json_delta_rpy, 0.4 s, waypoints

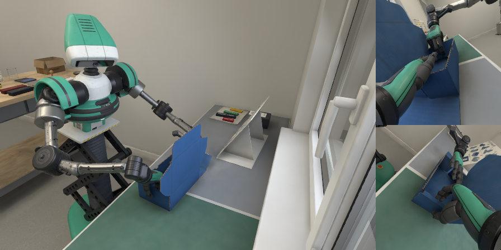R 555 -198 45, 4 1 -100, 2 100 1, 34, tips 16 30 124, 23 79 125, 6 79 125, -10 43 57, -22 40 56. L 548 -2 15, -8 -51 -86, -32 83 -46, 27, tips 50 -105 74, 26 -141 100, 4 -154 102, -17 -145 97, -39 -121 88. Base. Camera 1004 -782 710, -42 80 -44, 88 48 3

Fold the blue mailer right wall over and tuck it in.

{"right": {"position": {"x": -1.2, "y": -4.5, "z": -26.0}, "rotation": {"roll": -0.3, "pitch": 1.9, "yaw": -0.5}, "grip": 0.19, "thumb": {"thumb_x": 1.0, "thumb_y": 12.3, "thumb_z": -2.8}, "index": {"index_x": 0.1, "index_y": -3.6, "index_z": 0.0}, "middle": {"middle_x": 0.0, "middle_y": -3.5, "middle_z": -1.0}, "ring": {"ring_x": -0.1, "ring_y": -1.2, "ring_z": 2.3}, "little": {"little_x": 0.8, "little_y": 1.5, "little_z": -2.8}}, "left": {"position": {"x": 0.7, "y": -1.9, "z": -5.9}, "rotation": {"roll": -0.1, "pitch": 0.3, "yaw": -0.3}, "thumb": {"thumb_x": 0.5, "thumb_y": 0.1, "thumb_z": 0.2}, "index": {"index_x": 0.7, "index_y": -2.5, "index_z": -3.4}, "middle": {"middle_x": 0.1, "middle_y": 0.6, "middle_z": -0.3}, "ring": {"ring_x": 0.1, "ring_y": -0.1, "ring_z": -0.1}, "little": {"little_x": -1.9, "little_y": -2.8, "little_z": -4.6}}, "base": {"forward": -0.2, "left": -0.2, "turn_left": 0.0}}
